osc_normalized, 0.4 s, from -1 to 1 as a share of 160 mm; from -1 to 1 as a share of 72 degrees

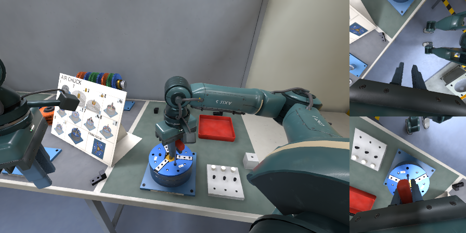R 380 -269 147, 4 -1 -100, 7 100 0, 17. L 399 31 259, 0 0 -100, -96 27 0, 22. Base. Head -37 34. Camera 100 -53 523, 66 -50 -57, -60 -80 0

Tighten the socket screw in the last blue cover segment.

[0.009, 0.017, -0.001, 0.002, -0.002, -0.687, 0.99, 0.000, 0.000, 0.000, 0.000, 0.000, 0.000, 0.60, 0.000, 0.000, 0.000, 0.000, 0.000]
